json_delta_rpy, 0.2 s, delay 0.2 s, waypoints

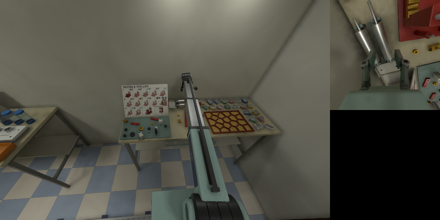R 893 -99 114, -2 -13 -99, -96 29 -2, 50. Base. Camera 37 165 791, 72 -5 -69, -6 -100 0

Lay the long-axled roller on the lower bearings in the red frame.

{"arm": {"position": {"x": 5.6, "y": 0.5, "z": -32.9}, "rotation": {"roll": -1.9, "pitch": 1.5, "yaw": 15.6}}}
